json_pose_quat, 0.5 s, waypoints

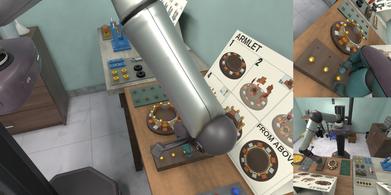R 516 -180 37, 11 0 -99, -1 100 0, 10, tips 15 29 124, 15 65 126, 7 44 74, -10 40 66, -21 39 60. Base. Camera 357 -486 525, 15 75 -64, 97 -24 -7
{"arm": {"position": [0.516, -0.180, 0.037], "rotation": [0.053, -0.003, 0.999, 0.000], "gripper": 0.010, "thumb": [0.015, 0.029, 0.124], "index": [0.015, 0.065, 0.126], "middle": [0.007, 0.044, 0.074], "ring": [-0.010, 0.040, 0.066], "little": [-0.021, 0.039, 0.060]}, "base": [0.000, 0.000, 0.000]}

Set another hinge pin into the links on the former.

{"arm": {"position": [0.516, -0.180, 0.034], "rotation": [0.053, -0.003, 0.999, -0.001], "gripper": 0.000, "thumb": [0.015, 0.036, 0.124], "index": [0.016, 0.055, 0.126], "middle": [0.006, 0.044, 0.074], "ring": [-0.010, 0.040, 0.065], "little": [-0.021, 0.039, 0.059]}}
